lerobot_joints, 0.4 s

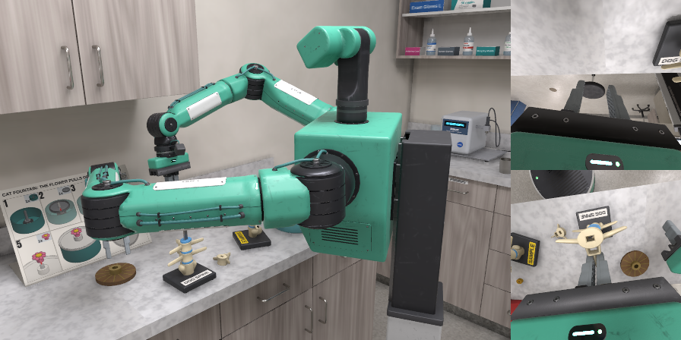R joints 116 13 -113 91 124 -74 90, 554 22 257, -13 6 -99, 39 92 0, 4. L joints 87 27 -93 77 92 -112 -171, 622 205 155, -34 31 -89, -67 -74 0, 38. Torso joints 754. Base. Camera -117 1036 679, 36 -89 -28, -93 -37 -3
{"right_j1.pos": 115.7, "right_j2.pos": 12.6, "right_j3.pos": -113.2, "right_j4.pos": 90.5, "right_j5.pos": 124.0, "right_j6.pos": -73.7, "right_j7.pos": 89.8, "right_grip.pos": 4, "left_j1.pos": 87.3, "left_j2.pos": 26.6, "left_j3.pos": -93.3, "left_j4.pos": 76.9, "left_j5.pos": 92.4, "left_j6.pos": -111.7, "left_j7.pos": -171.4, "left_grip.pos": 34, "t1.pos": 754.4, "forward.pos": 0.0, "left.pos": 0.0, "turn_left.pos": 0.0}

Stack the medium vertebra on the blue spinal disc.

{"right_j1.pos": 115.1, "right_j2.pos": 12.6, "right_j3.pos": -113.5, "right_j4.pos": 90.7, "right_j5.pos": 123.5, "right_j6.pos": -73.2, "right_j7.pos": 90.0, "right_grip.pos": 0, "left_j1.pos": 87.3, "left_j2.pos": 26.6, "left_j3.pos": -93.3, "left_j4.pos": 76.9, "left_j5.pos": 92.4, "left_j6.pos": -111.7, "left_j7.pos": -171.4, "left_grip.pos": 34, "t1.pos": 754.5, "forward.pos": 0.0, "left.pos": -0.1, "turn_left.pos": 0.0}
